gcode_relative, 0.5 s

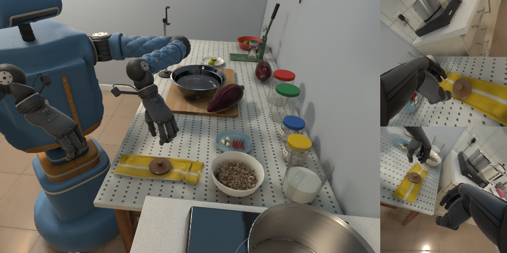R 517 -45 176, 0 0 -100, 88 47 0, 29, tips 17 24 123, 26 70 125, 6 70 125, -15 70 121. L 579 204 128, 1 0 -100, -100 -9 -1, 34, tips 17 -21 123, 26 -72 124, 6 -72 125, -15 -72 121. Camera 1110 -119 647, -60 52 -61, 64 77 3

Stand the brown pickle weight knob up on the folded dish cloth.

T1 G91 G1 X-0.3 Y0.0 Z0.2
T2 G91 G1 X-69.4 Y36.3 Z66.0 A0.0 B0.0 C0.0 S34.9
